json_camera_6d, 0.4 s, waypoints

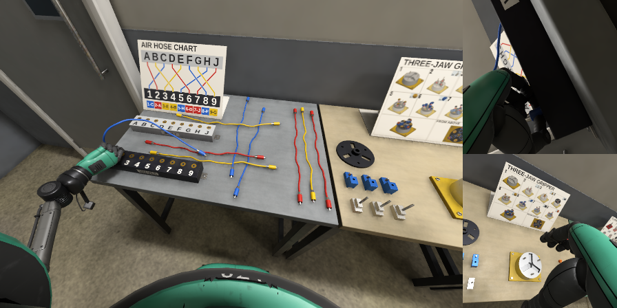R 522 -83 140, 0 62 79, 58 -64 50, 96, tips 15 -12 123, 21 106 124, 4 106 125, -13 107 122, -28 104 102. L -452 -22 655, -37 -57 73, -92 33 -21, 1, tips 17 -36 105, 18 -59 107, 6 -46 62, -10 -43 56, -22 -42 51. Base. Head 5 48. Camera 551, -1 -63 -78
{"right": {"position": [0.522, -0.083, 0.140], "rotation": [-0.817, -0.453, 0.358, 0.577, -0.644, 0.502], "gripper": 0.096, "thumb": [0.015, -0.012, 0.123], "index": [0.021, 0.106, 0.124], "middle": [0.004, 0.106, 0.125], "ring": [-0.013, 0.107, 0.122], "little": [-0.028, 0.104, 0.102]}, "left": {"position": [-0.452, -0.022, 0.655], "rotation": [0.120, 0.752, 0.648, -0.920, 0.329, -0.212], "gripper": 0.001, "thumb": [0.017, -0.036, 0.105], "index": [0.018, -0.059, 0.107], "middle": [0.006, -0.046, 0.062], "ring": [-0.010, -0.043, 0.056], "little": [-0.022, -0.042, 0.051]}, "base": [0.000, 0.000, 0.000], "head": [0.084, 0.842]}

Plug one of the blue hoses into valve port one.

{"right": {"position": [0.521, -0.084, 0.140], "rotation": [-0.817, -0.452, 0.359, 0.577, -0.644, 0.502], "gripper": 0.096, "thumb": [0.015, -0.012, 0.123], "index": [0.021, 0.106, 0.124], "middle": [0.004, 0.106, 0.125], "ring": [-0.013, 0.107, 0.122], "little": [-0.028, 0.104, 0.102]}, "left": {"position": [-0.452, -0.024, 0.652], "rotation": [0.117, 0.752, 0.649, -0.921, 0.326, -0.212], "gripper": 0.000, "thumb": [0.020, -0.055, 0.093], "index": [0.023, -0.038, 0.093], "middle": [0.006, -0.046, 0.062], "ring": [-0.010, -0.043, 0.056], "little": [-0.022, -0.042, 0.050]}, "base": [0.000, 0.000, 0.000], "head": [0.083, 0.840]}
